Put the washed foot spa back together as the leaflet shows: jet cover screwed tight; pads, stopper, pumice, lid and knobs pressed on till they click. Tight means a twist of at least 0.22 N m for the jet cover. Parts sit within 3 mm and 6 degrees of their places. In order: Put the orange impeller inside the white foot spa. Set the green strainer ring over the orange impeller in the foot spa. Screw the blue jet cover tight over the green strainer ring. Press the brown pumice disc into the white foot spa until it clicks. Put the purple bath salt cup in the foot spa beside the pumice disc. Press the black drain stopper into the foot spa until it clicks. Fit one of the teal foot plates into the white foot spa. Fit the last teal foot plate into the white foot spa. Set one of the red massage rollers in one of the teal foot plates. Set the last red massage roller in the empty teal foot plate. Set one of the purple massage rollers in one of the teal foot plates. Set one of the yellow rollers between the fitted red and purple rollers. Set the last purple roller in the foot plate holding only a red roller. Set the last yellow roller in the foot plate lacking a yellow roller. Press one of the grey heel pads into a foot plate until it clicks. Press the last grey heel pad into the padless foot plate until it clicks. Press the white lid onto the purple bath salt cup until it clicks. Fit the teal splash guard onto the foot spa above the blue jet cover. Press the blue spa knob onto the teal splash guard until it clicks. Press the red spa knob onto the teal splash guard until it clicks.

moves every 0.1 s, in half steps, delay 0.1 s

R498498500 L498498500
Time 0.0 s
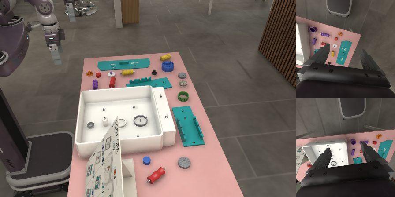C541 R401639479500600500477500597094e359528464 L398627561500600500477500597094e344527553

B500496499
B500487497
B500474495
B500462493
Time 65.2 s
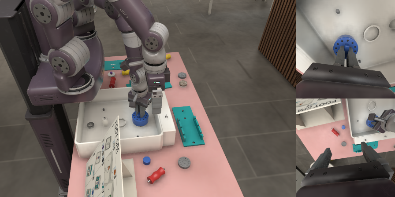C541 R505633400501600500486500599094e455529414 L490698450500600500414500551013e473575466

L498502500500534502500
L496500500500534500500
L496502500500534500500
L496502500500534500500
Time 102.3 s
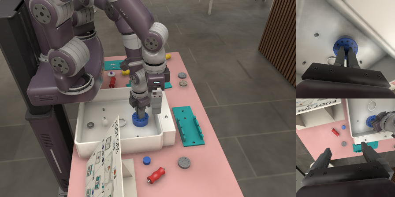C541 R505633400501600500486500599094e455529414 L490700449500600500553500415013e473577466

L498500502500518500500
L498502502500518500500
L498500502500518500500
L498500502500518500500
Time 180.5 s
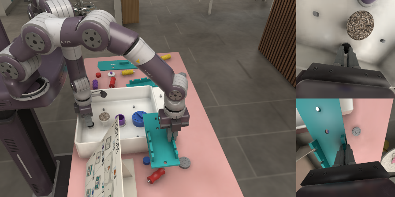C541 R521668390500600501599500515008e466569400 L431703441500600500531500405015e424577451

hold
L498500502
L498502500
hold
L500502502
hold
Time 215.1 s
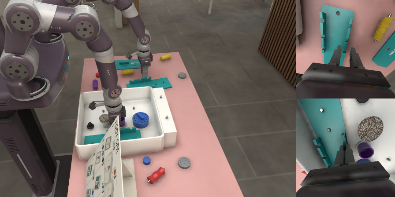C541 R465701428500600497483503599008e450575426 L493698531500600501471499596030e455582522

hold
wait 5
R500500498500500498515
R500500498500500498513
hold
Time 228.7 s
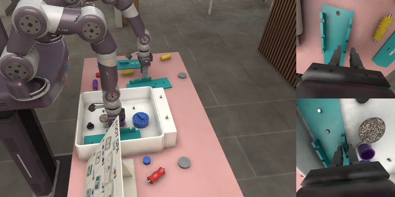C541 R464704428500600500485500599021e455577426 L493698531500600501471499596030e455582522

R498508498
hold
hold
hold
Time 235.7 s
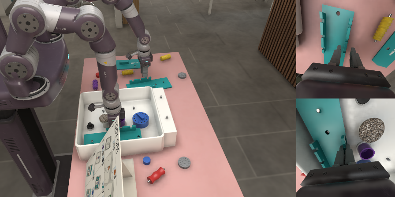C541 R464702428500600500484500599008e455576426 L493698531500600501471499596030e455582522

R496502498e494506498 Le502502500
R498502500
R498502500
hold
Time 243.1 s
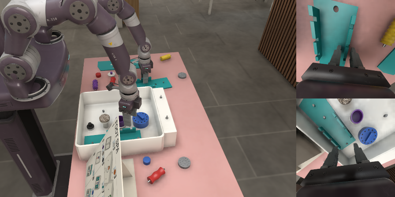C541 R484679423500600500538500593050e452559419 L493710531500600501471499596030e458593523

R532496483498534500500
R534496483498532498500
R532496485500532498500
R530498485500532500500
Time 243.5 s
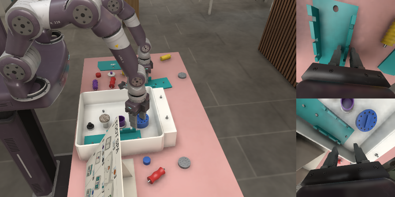C541 R491679419500600500561500580050e456561416 L493710531500600501471499596030e458593523

R530496485500532500500
R528496485500532500500
R528496485500532498500
R526496483500532498500
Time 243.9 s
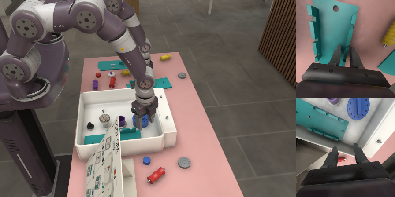C541 R498678416500600500579500562050e458564414 L493710531500600501471499596030e458593523

R520498480500532500500
R516500476500532498500
R513502474498532498500
R509502470498532500500
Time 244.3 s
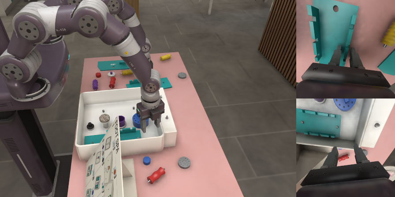C541 R503679411500600500592500540050e460566411 L493710531500600501471499596030e458593523

R507504470500532500500
R509504470500532498500
R507502470500532498500
R505502470500532500500
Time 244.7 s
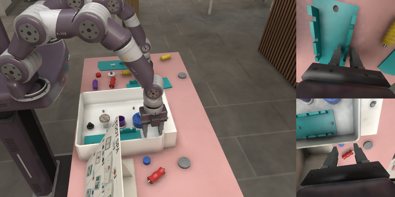C541 R505680405500600500598500519050e461567408 L493710531500600501471499596030e458593523

R505502470500532500500
R507502470500532500500
R507504472498532500500
R505504472498532500500
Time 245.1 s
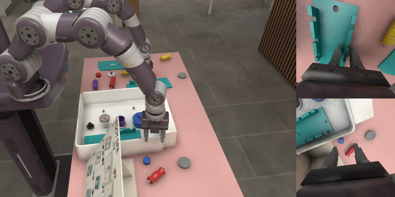C541 R507681397499600500600501491050e463570403 L493710531500600501471499596030e458593523

R505504472500532498500
R505504472500532498500
R507504470500532500500
R507504470500532500500
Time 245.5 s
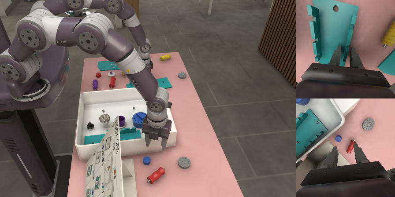C541 R508682391499600500594501466050e463572399 L493710531500600501471499596030e458593523

R507510470498532500500
R503518472498532500500
R497528470500532498500
R493538468500534498500
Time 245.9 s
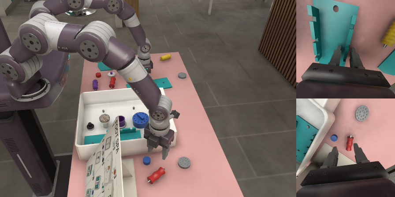C541 R509687384499600500582501443050e465577395 L493710531500600501471499596030e458593523

R493542468498530500500
R491542472498526500500
R492532478500522498500
R494520484500514498500
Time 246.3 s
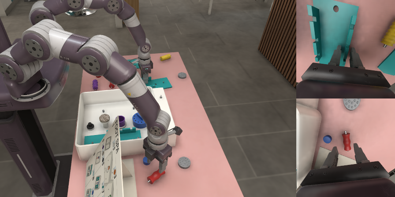C541 R508695378499600500570501429050e466583392 L493710531500600501471499596030e458593523

R496510492498508500500
R498502498
hold
R498498500
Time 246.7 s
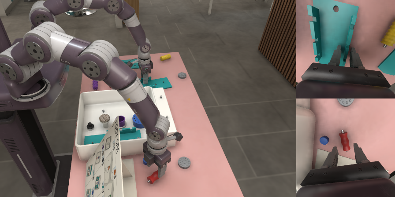C541 R508697377499600500566500425050e466586390 L493710531500600501471499596030e458593523

hold
R498504502
R500514504502498498500 L498498502
R502524506
R502528506 L498500502
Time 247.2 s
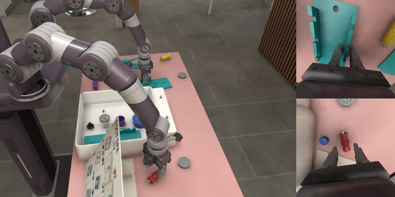C541 R508700377500600501567501425050e467589390 L493710532500600501471499596030e458593523

R500526504 L498500502498500500470
R500522502
R498518502
R498516500
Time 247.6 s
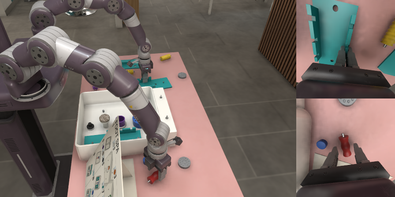C541 R508706378500600501567501425050e468594390 L493710532500600500471500596008e458593523

R498518500
R498518502
R498514502
hold
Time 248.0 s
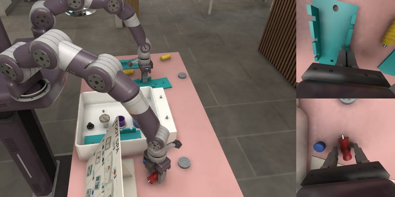C541 R508710378500600501567501425050e468597390 L493710532500600500471500596008e458593523

hold
L498498500
hold
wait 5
R498500502
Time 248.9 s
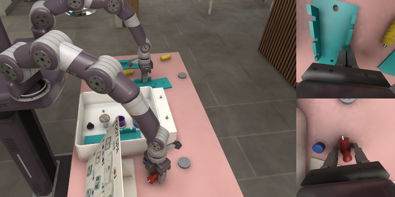C541 R508711378500600501567500425050e468597390 L493710532500600500471500596008e458593523

R498502502
hold
hold
R498498502500500500496
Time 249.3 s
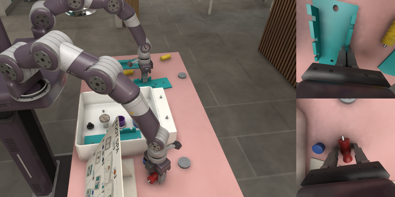C541 R508711378500600501567500425050e468598390 L493710532500600500471500596008e458593523

hold
R498498500500498498496
hold
R498496500500500500496
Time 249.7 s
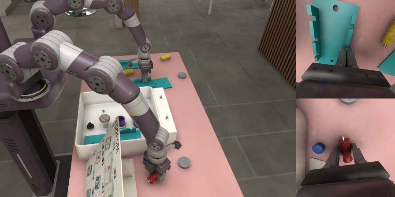C541 R508712378501600501567500426042e468598390 L493710532500600500471500596008e458593523

hold
R500498502500500500496
hold
R498498500500500500496
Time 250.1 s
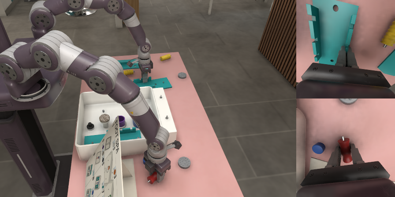C541 R509711378500600501567500426034e468598390 L493710532500600500471500596008e458593523

hold
R498498500500500500496
hold
R498498502498500500496
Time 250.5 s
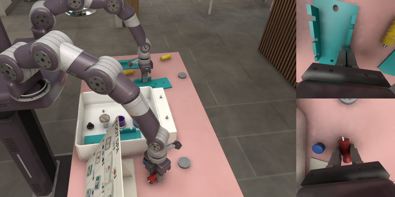C541 R509711378500600501567500426030e468598390 L493710532500600500471500596008e458593523

hold
R498498500500500500505
R498498500
hold
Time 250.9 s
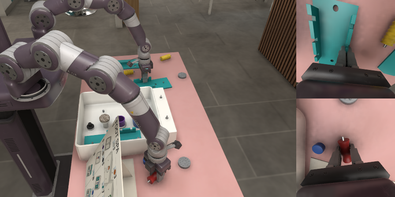C541 R509711378500600500567500426030e468598390 L493710532500600500471500596008e458593523

hold
R496496502 L498488502
L498476502
R498494500 L498456500
R498492500 L496438498
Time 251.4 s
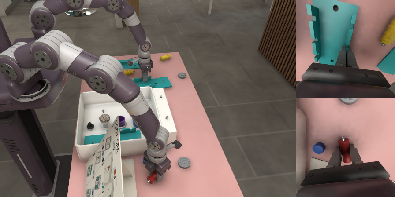C541 R508711378500600500567500426030e468598390 L493708532500600500471500596008e457591523

R498490500 L496428498500502500500
R498490500 L498424496500508500500
R498488500 L496430492500514500500
R498486500 L492440488500520500500
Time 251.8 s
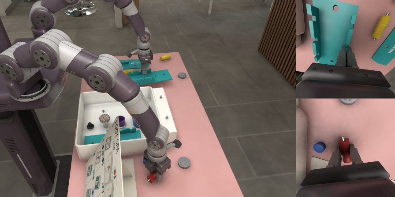C541 R508710378500600500567500426030e468596390 L493691531501600500475500597008e453575521

R498486502 L488450482500526500500
R498484502 L486454478498528502500
R498482500500502500500 L487458476498530502500
R498478500 L488462478500530500500
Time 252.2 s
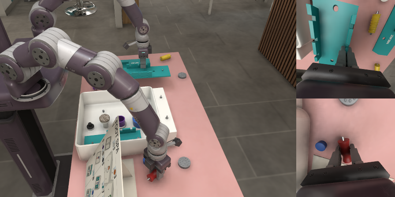C541 R508707378500600500567500426030e468593390 L491680527500600500495500600008e450566518

R498478500 L488470478500530500500
R500478502 L489476476500530500500
R500476502 L490484478498530500500
R500476502500498500500 L490492478498530500500
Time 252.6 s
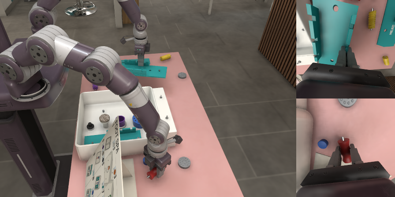C541 R509703378500600500566500425030e467590390 L489675522500600501516499599008e447562515

R500476504 L488496478500528500500
R498474504500498500500 L488494478500528500500
R498472504 L488496478498530500500
R498474506500498500500 L488498478498530500500
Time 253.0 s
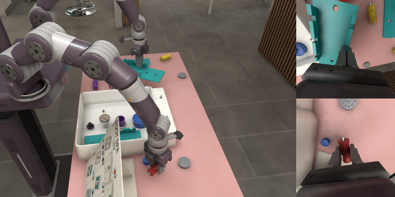C541 R509697379500600500568500426030e466584391 L487674516500600500541499591008e446559512

R500476506 L489496476498530500500
R500478506500496502500 L489496476500530500500
R500476506 L487496476500528500500
R500474508500496500500 L485494476498530500500
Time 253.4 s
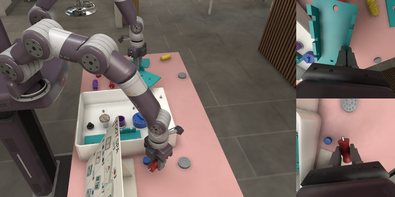C541 R509693380500600500569500428030e466582392 L485674512500600500559500581008e446559509

R498474510500496500500 L486494478498530500500
R498476510500496500500 L486496478500530500500
R498480510500494500500 L486496478500528500500
R500480510500494500500 L486496478498528500500
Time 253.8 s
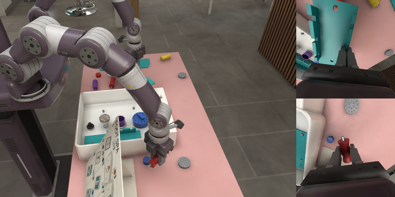C541 R509688381500600500571500430030e465578393 L482673506500600500576500565008e444557506

R500482512500494500500 L486498478498530500500
R500484512500494500500 L488500480500530500500
R496486512500494500500 L488498480500530500500
R494486512500492500500 L490496480498528500500
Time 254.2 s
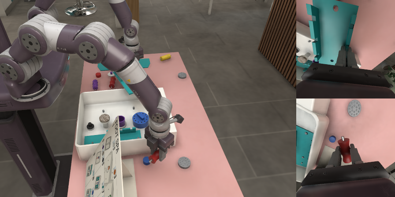C541 R510684384500600500575500434030e464574395 L480673500500600500591500542008e443556502

L492496488498516500500
hold
hold
hold
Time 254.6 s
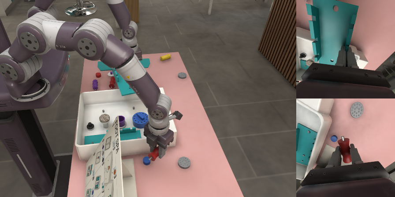C541 R509683385500600500577500436030e464573396 L479673498501600499594500533008e443556501

hold
hold
L498498502
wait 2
R498494506500498500500 L492498490500514500500
R498492510500494500500 L488496480500526500500
R496492510500492498500 L487496476500530500500
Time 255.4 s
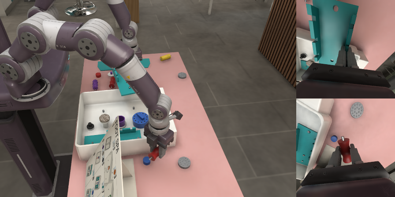C541 R509682386500600500578500437030e464573397 L478673496500600500597500526008e442556499

R496494512500492500500 L487498476500530502500
R496494512500492500500 L487498476500530502500
R494494512500492500500 L487500476498530500500
R494494514500492500500 L487500476498528500500
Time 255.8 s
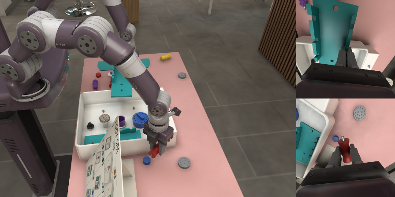C541 R509681388500600500581500442030e463571398 L476673491500600500600500503008e441555496

R494494514500492500500 L487498476500530500500
R494496514500492500500 L485496476500530500500
R494496514500492500500 L483498476498530500500
R494496512500492500500 L482498478498528500500
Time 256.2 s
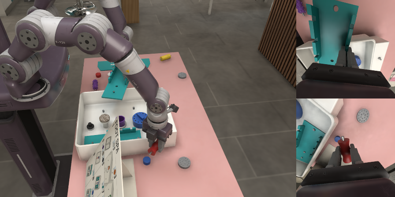C541 R508681390500600500585500447030e463571399 L473674486500600500598500482008e440555493

R496496512500492500500 L484500478500528500500
R496496512500490500500 L484502478500530500500
R494496510500490500500 L484502478500530502500
R494496510500492500500 L484500478500530502500
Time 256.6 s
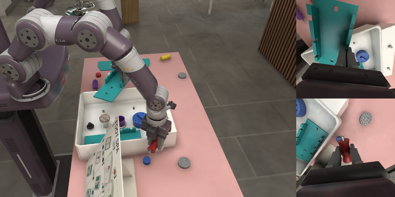C541 R507681393500600500588500453030e462570401 L470674479500600500590500457008e439555488

R494494512500492500500 L485498476498530500500
R492494512500492500500 L485498474498530500500
R494496512500492500500 L485498476500528500500
R496496512500492500500 L485498476500530500500
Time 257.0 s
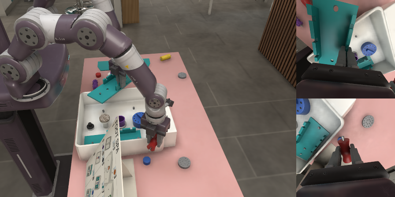C541 R506680395500600500591500459030e462569402 L467675474500600500578500437008e437555485

R496496512500492500500 L482496478500530500500
R496496510500494500500 L484498478500530500500
R494496510500494500500 L484500478498530500500
R494496510500494500500 L485500476498528502500
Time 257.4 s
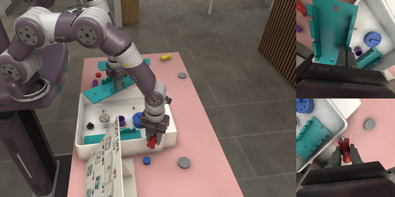C541 R506680397500600500593500464030e462568404 L464675468500600500561500421008e435555481

R496496508500496500500 L485498474500528500500
R496498508500496500500 L485498476500530500500
R496498508500496498500 L484500480500530500500
R496496508500496498500 L484506482500530500500
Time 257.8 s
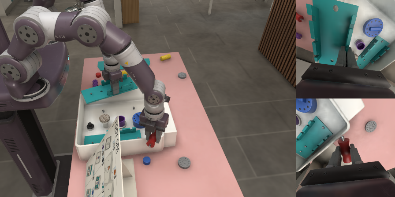C541 R505680399500600500595500468030e461568404 L461675462500600500541500409008e434555477

L486512482498528502500
R498496504500498500500 L488522486498524502500
R498496504 L492528492498518500500
R498496504500498500500 L494524498498512500500
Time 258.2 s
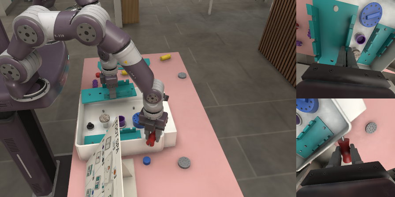C541 R505679400500600500595500470030e461567405 L459679458499600499522499402008e435559474

L496516500498508500500
L498508502
hold
hold
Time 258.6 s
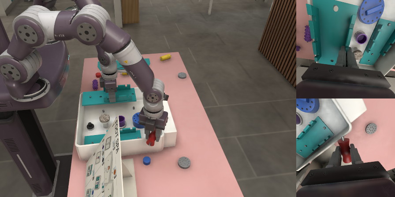C541 R505679400500600500595500470030e461567405 L458683458499600498517498401008e436561473

hold
L498506500502500498500
L498514498
L500516496502500498500
